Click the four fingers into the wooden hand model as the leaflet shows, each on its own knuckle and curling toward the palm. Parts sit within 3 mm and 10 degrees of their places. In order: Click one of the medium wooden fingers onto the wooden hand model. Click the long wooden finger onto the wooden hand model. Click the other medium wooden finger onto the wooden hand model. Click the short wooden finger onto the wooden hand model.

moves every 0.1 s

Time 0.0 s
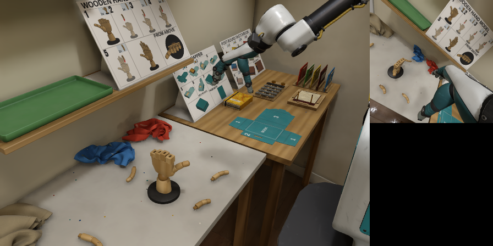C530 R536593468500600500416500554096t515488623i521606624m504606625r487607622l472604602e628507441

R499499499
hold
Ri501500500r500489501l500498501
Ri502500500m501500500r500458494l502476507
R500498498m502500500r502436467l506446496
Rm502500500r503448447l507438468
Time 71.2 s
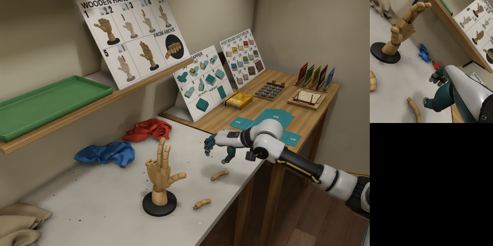C530 R529663472475593526414467539047t515518624i521578625m504581625r488579621l472581609e624646404

R505511510489515499500t500499500i500498500m500495500r500497500l500497500
R505511510489515498500t500501500i500499500m500499500
R505511509489515498500t500505499i500497500m500499500r500497500l500497500
R505511508489515498500t500501500i500499500
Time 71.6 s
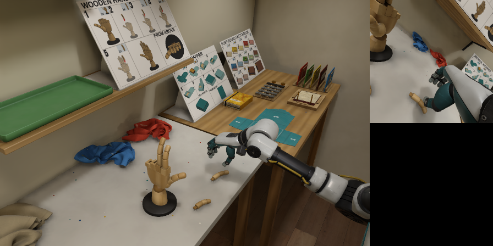C530 R531668476482597515424476560040t515522624i520575625m504579625r488576622l472578609e617649403

R505511508489515499500t500506499i500496500m500497500r500497500l500497500
R505511507490515499500t500498501i501499500m500496500
R505510506490516498500t500499500i501497500m500496500r500497500l501497500
R505509505490516498500t500498501m500496500
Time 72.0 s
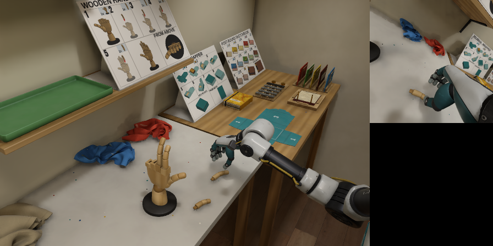C530 R533674478485599504439488578037t515522624i521573625m504574625r488573621l472575609e611651403

R504508504491514498500t500505499i500497500m500499500r500498500l500497500
R504506502493511498500t500502500m500496500l500498500
R503504501496508499500t500506499i499497500m500498500r500499500
Rt500499500i500500501m500497500
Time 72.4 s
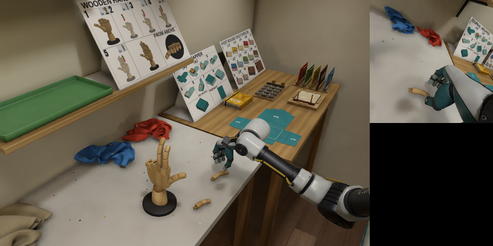C530 R535677480487599497450496587029t515526624i521569625m504571625r488571621l472573609e606652403

Rt500505500i500497500m500499500
Rt500497501i500501500
hold
R500499498
R500506499
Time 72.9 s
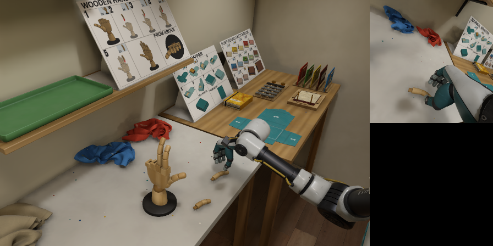C530 R535677480487599497450496587031t515524624i521570625m504570625r488571621l472573609e606652402

R499514500
R499519500
R500517499
R501513498500500500500
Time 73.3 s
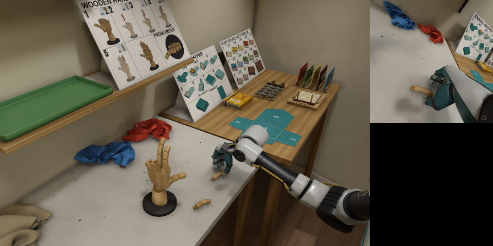C530 R534684480487599497450496587032t515523624i521570625m504570625r488571621l472573609e605653400

R501509498
R501505499
R500502499
R500500499
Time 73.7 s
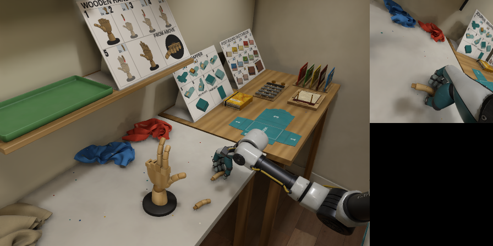C530 R535687480487599497450496587032t515523624i521570625m504570625r488571621l472573609e605654400

hold
Rt500505500i500495500m500496500r500495500l500495500
hold
Rm500496500
Rt501507499i500498500m500499500
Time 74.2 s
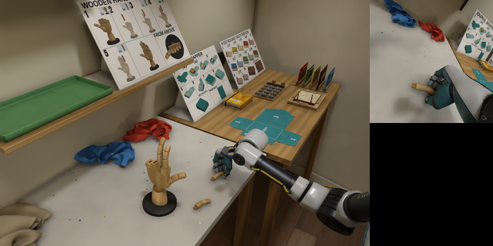C530 R535687480487599497450496587025t515526625i521566625m504567625r488566621l472568609e605654400

Rt501514496i500494498m500497499r500495500l500496500
Rt502522493i500490497m500495498
Rt502523491i500488496m500493498
Ri499488496r500498500l500498500
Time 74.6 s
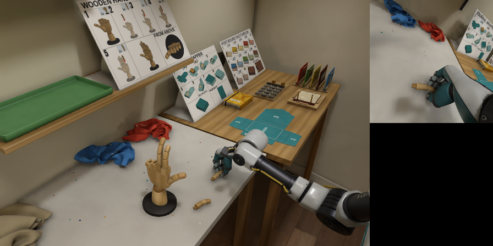C530 R535687480487599497450496587012t516537622i521563624m504564624r488562621l472565609e605654400

Rt502518493i499487496m500494498r500498500l500498500
Rt502519493i499486495m500493498l500498500
Rt502520492i500485495m500492498r500498500l500498500
Rt502521491i500483494r500498500l500498500
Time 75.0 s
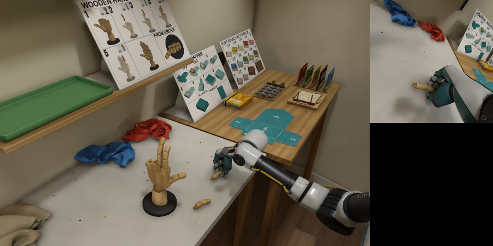C530 R535687480487599497450496587010t516538622i521563625m504564624r488561622l472562609e605654399

Rt502522490m500491497r500496498
Rr500495498
hold
Rr500498500
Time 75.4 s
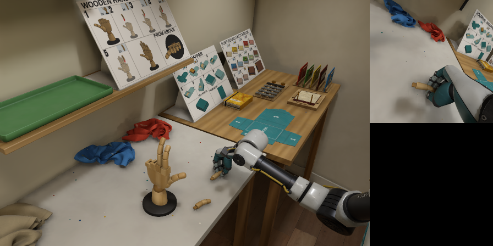C530 R535687480487599497450496587010t516537622i522562625m503563624r487559621l472561609e605654399

R500497498
R500493498
R500486498r501497499
R499478498
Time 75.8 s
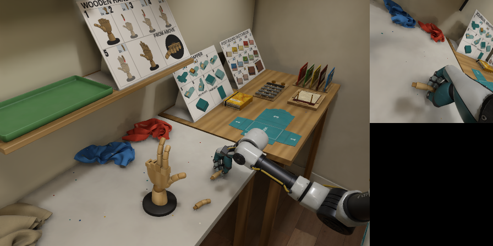C530 R535685480487599497450496587010t516537622i522562625m503562624r487559621l472561609e605654400

R497477498501498500500
R494481499503495501500
R490484499506491502500
R486482499508488504500
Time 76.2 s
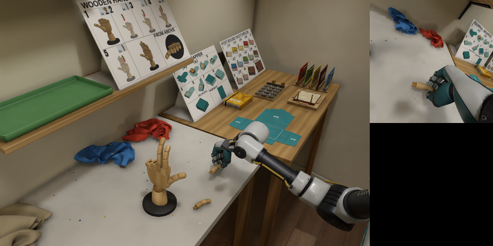C530 R533679480487599499447494584010t517537622i522562625m503562624r488558621l472561609e605652402

R484480498510486504500
R484478498511485504500
R484479497511486504500
R483478497511486505500
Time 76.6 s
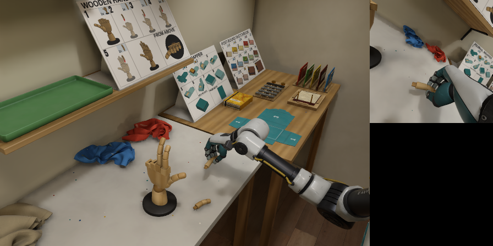C530 R526670480480597511431478569010t517537622i522562625m503562624r488558621l472561609e606652403

R483479497512486505500
R483478496512487505500t500522490r500498499
R483478495512487504500
R483477495512487504500
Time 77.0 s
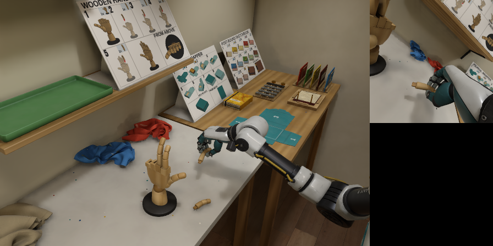C530 R519662479471593522421464550010t516537622i522562625m503562624r488558621l472561609e605651403

R483477495513487505500
R484477494513488505500
R484478493514488505500
R484478493514489505500
